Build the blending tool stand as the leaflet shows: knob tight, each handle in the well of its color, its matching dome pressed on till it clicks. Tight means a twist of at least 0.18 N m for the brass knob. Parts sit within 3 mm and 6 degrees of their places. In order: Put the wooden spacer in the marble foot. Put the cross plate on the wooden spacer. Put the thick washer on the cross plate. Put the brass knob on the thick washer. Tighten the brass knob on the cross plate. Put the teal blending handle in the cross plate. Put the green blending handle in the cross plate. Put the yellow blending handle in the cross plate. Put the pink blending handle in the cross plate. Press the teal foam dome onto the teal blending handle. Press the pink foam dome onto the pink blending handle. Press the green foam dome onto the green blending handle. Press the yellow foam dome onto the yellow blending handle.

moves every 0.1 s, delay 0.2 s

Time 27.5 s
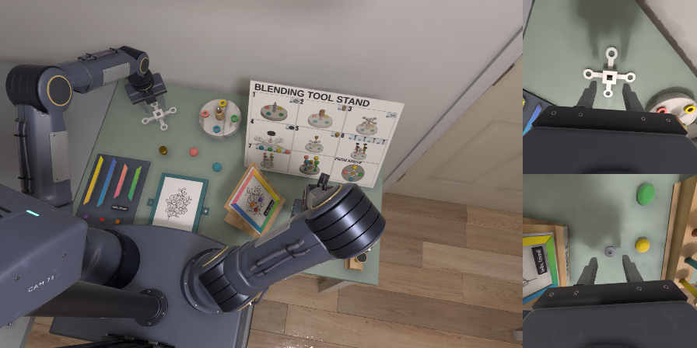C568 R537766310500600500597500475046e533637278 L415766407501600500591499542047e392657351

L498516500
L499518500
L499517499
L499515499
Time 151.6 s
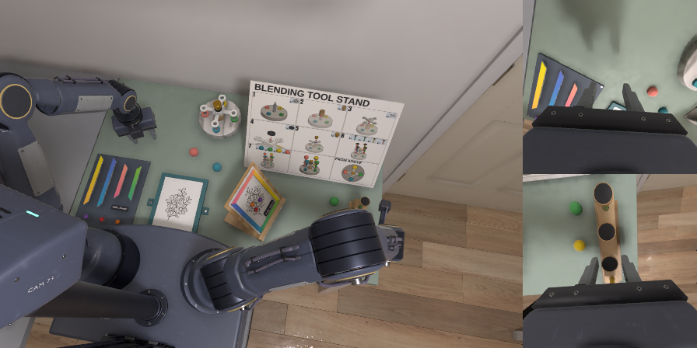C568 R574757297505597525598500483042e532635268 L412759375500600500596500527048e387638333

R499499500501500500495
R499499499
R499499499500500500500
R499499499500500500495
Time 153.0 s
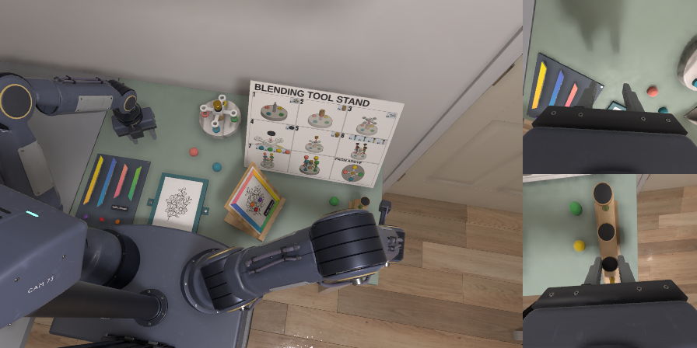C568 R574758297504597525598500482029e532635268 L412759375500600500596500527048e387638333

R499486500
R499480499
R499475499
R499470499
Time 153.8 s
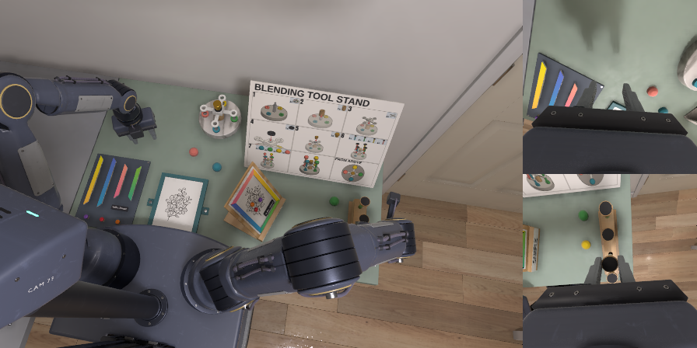C568 R574738297505597525598500482029e518627261 L412759375500600500596500527048e387638333

R474466521
R465477528
R461488532
R461493533
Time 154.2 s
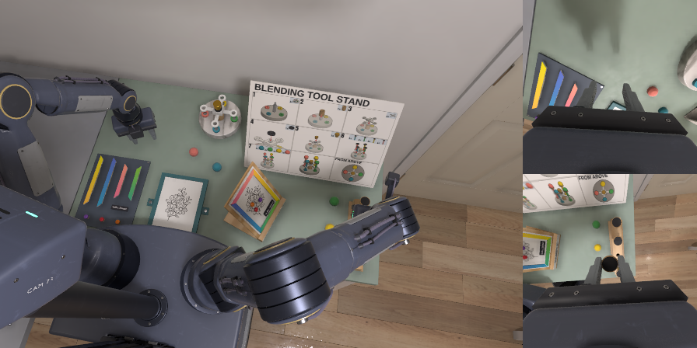C568 R566724304505597525598500482029e509624255 L412759375500600500596500527048e387638333

R461495534
R461495533
R461495532
R460495533
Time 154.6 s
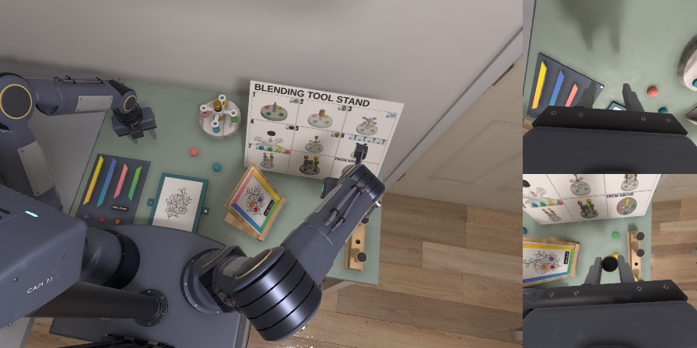C568 R550721319505597525598500482029e506624251 L412759375500600500596500527048e387638333

R461495533
R460495534
R460495534
R461495533
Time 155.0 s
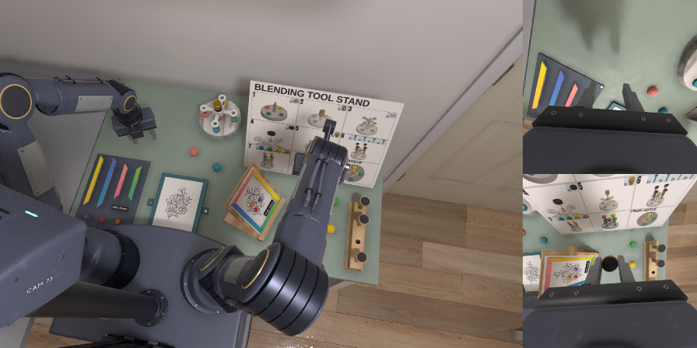C568 R534719333505597525598500482029e509625253 L412759375500600500596500527048e387638333

R461495533
R462496532
R463498532e519509533
R462498533
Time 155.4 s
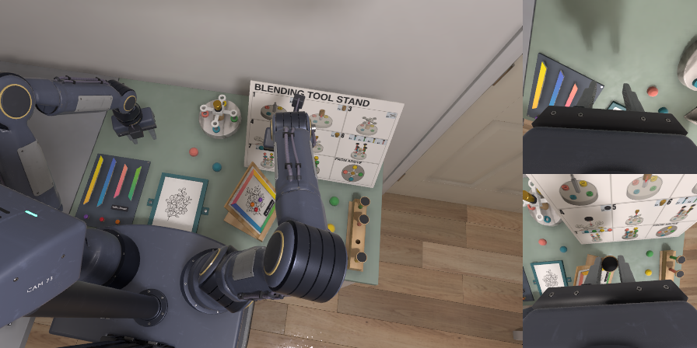C568 R518718348505597525598500482029e516626261 L412759375500600500596500527048e387638333

R461499533
R460499533
R461499532
R460498532
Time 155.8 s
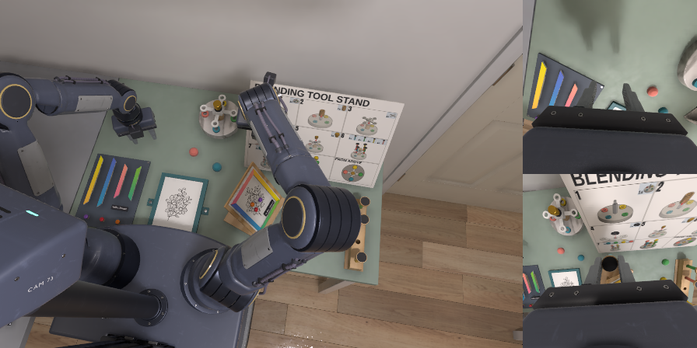C568 R502717362505597525598500482029e522630277 L412759375500600500596500527048e387638333

R459499531
R458500531
R460502530
R462504530
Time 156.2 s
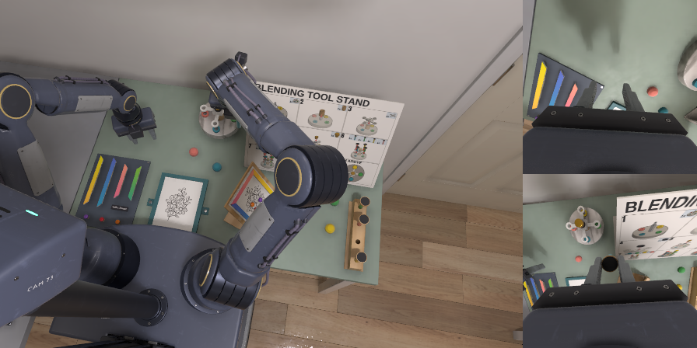C568 R483717378505597525598500482029e519636300 L412759375500600500596500527048e387638333

R468510526
R475516520e486516530
R483522512e491515523
R491524506
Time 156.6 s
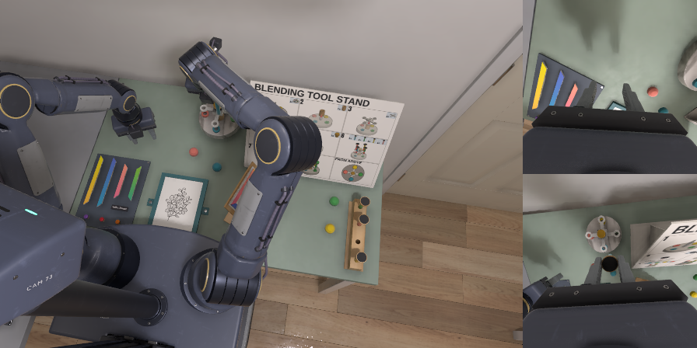C568 R471721389505597525598500482029e513641312 L412759375500600500596500527048e387638333

R497523501
R499520499
R499515498
R499509499
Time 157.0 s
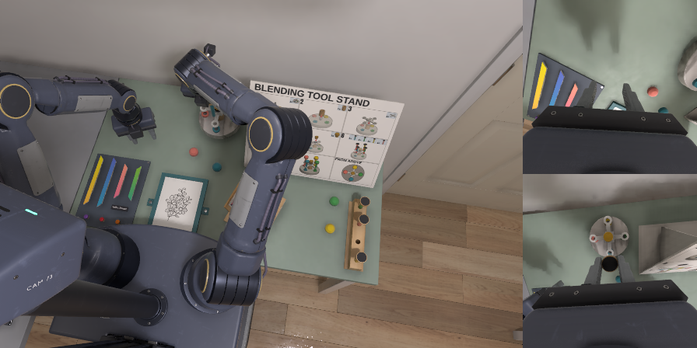C568 R467732392505597525598500482029e510646320 L412759375500600500596500527048e387638333

R500504499
hold
hold
hold
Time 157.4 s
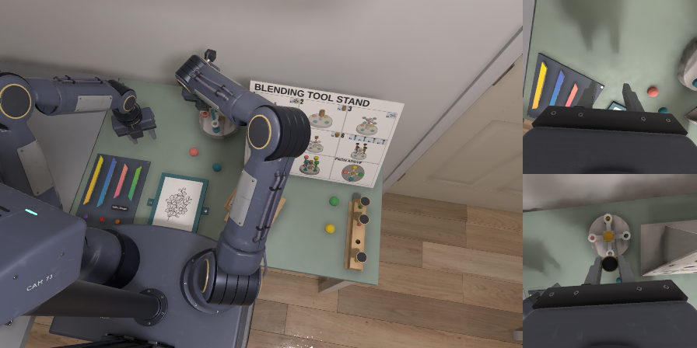C568 R467734392504597525598500482029e510647321 L412759375500600500596500527048e387638333

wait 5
R499500499
R499502500
R499504500500500499500
R499506500
R499508499
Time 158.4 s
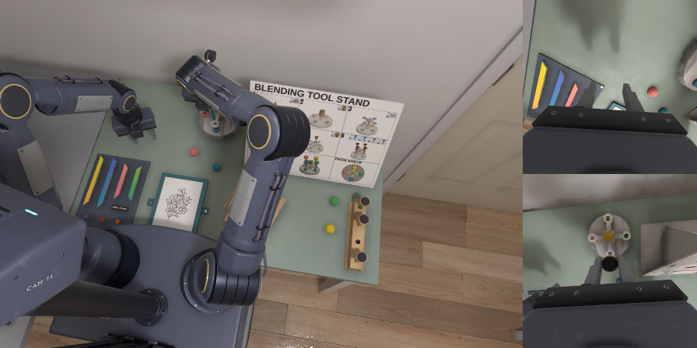C568 R467736392505597525598500482029e509648321 L412759375500600500596500527048e387638333

R500510499
R500509500
R500508500
R500507499
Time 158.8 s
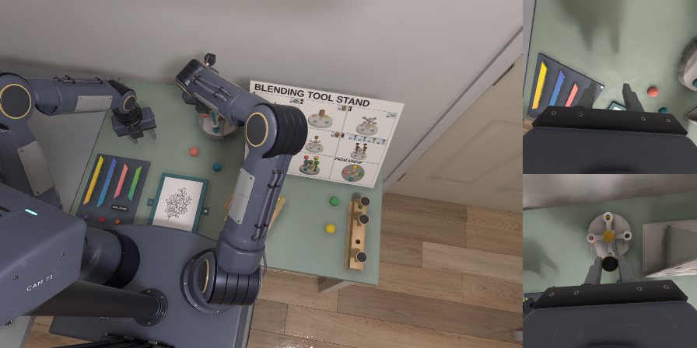C568 R466739392505597525598499482029e508649322 L412759375500600500596500527048e387638333

R500506499
R500506499
R500506499
R500508499
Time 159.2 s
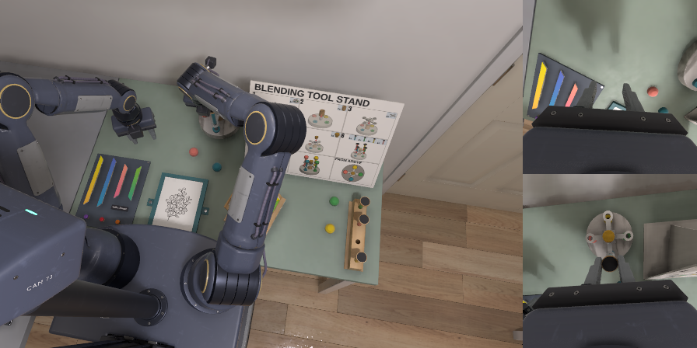C568 R466743392505597525598499482029e508650324 L412759375500600500596500527048e387638333

R500509499
R499509499
R500508499
R500506499
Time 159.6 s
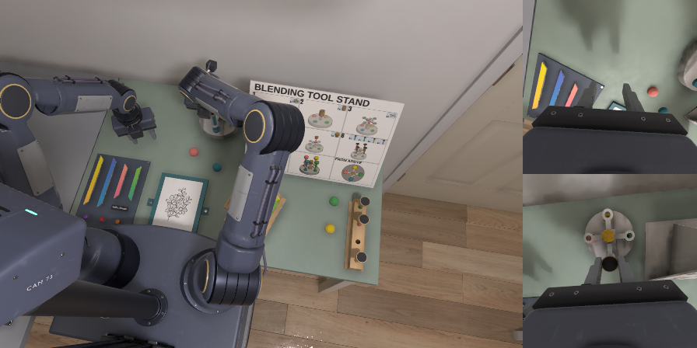C568 R466746392505597525598499482029e507651325 L412759375500600500596500527048e387638333

hold
R500500499e502504503
hold
hold
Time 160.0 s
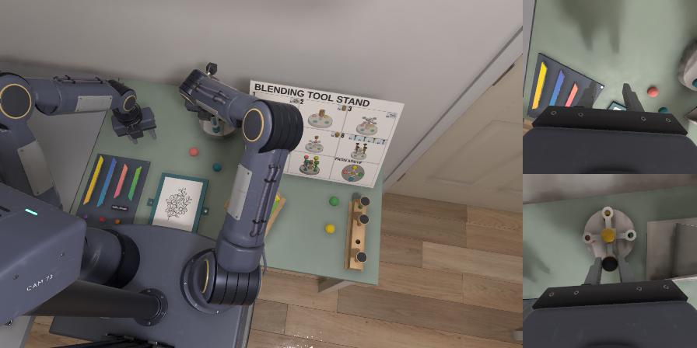C568 R466748392505597525598499482029e507652326 L412759375500600500596500527048e387638333

hold
R500500499
hold
R501502499
R501503499
R501504499
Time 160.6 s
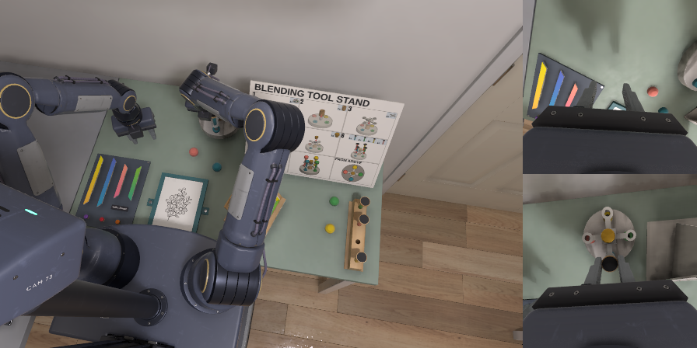C568 R466749392505597525598499482029e508653326 L412759375500600500596500527048e387638333

R501504499
R501505499
R501505499
R500504499
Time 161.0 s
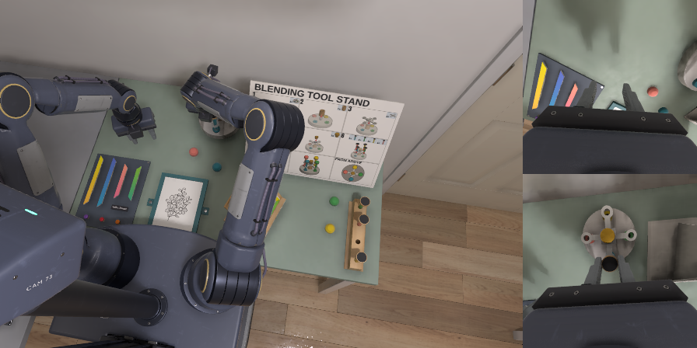C568 R467751392505597525598500482029e508653327 L412759375500600500596500527048e387638333

R501503499
R500502499
hold
hold
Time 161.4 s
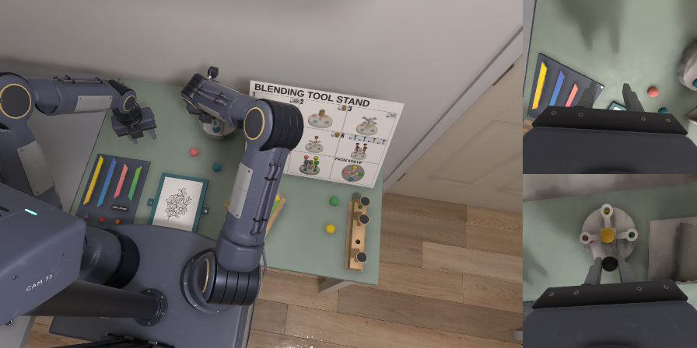C568 R467752392505597525598499482029e508654328 L412759375500600500596500527048e387638333

R501501499500500500519
hold
hold
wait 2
R499499499
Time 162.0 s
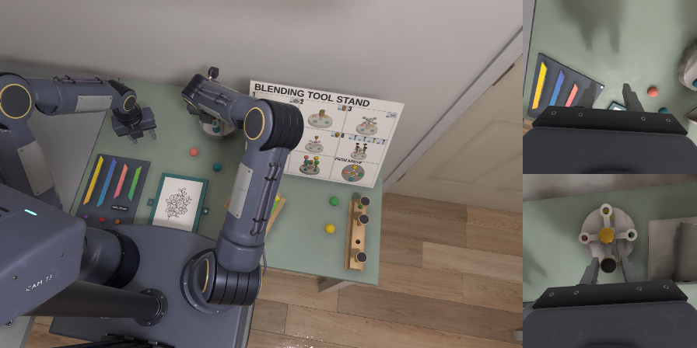C568 R467753392505597525598499482047e508654328 L412759375500600500596500527048e387638333

R499498499
R500496499
R500493499
R500490499
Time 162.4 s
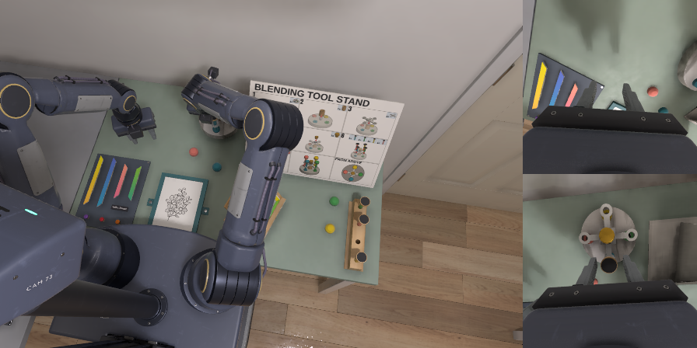C568 R467753392505597525598499482048e507654328 L412759375500600500596500527048e387638333

R499487499
R499484499
R499484499
R500486499
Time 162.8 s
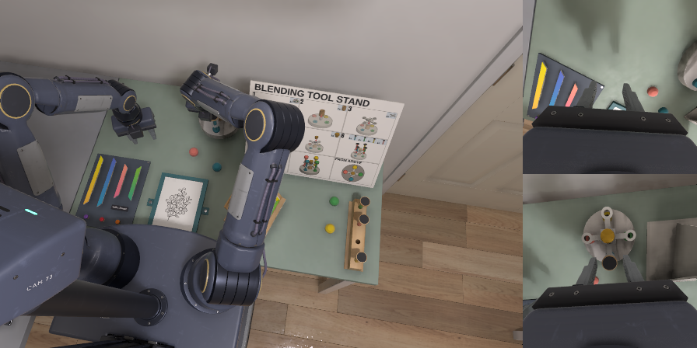C568 R467748392505597525598499482048e508653326 L412759375500600500596500527048e387638333

R500489499
R500492499
R500495500
hold
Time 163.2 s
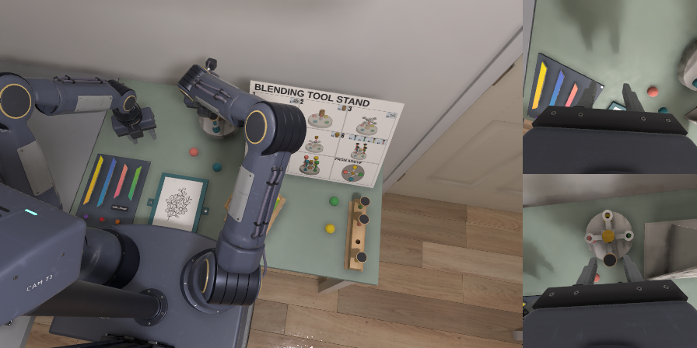C568 R467743392505597525598499482048e508650324 L412759375500600500596500527048e387638333

R500499499
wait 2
R500494499
R500488499
R500477499
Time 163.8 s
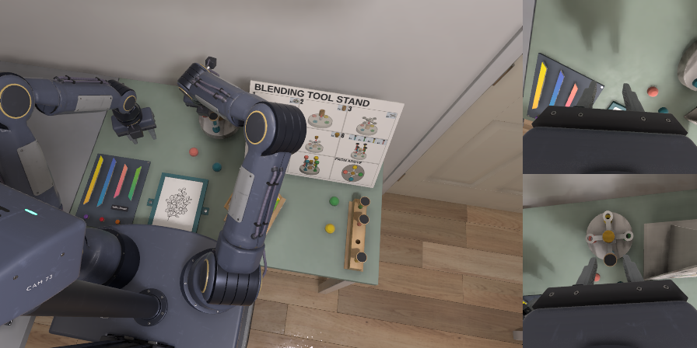C568 R466742392505597525598499482048e508650324 L412759375500600500596500527048e387638333

R502470497
R511465491e511488483
R520467485
R530476477
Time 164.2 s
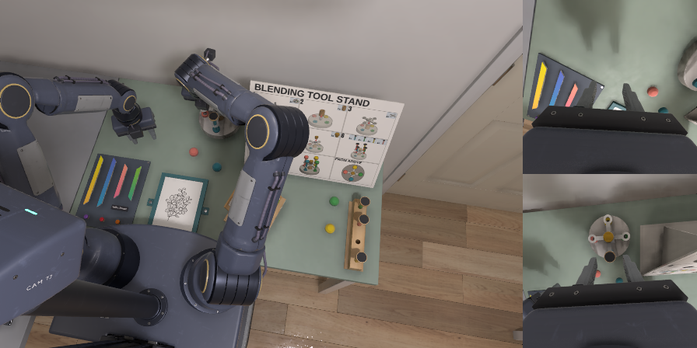C568 R468730391505597526598499482048e510645318 L412759375500600500596500527048e387638333

R536486470
R540494466
R539497466
R540498465
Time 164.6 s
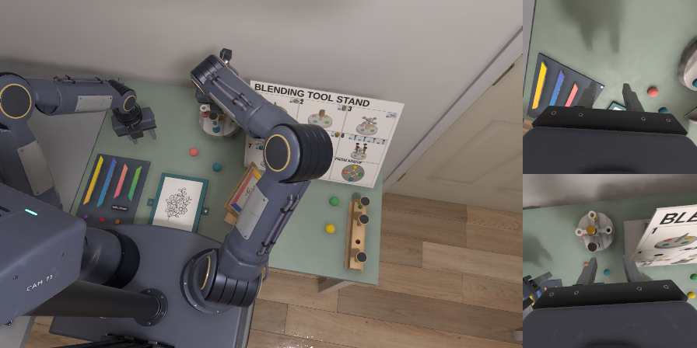C568 R480723381505596526598500482048e517640307 L412759375500600500596500527048e387638333

R540499466
R542500468
R542502471
R543503473
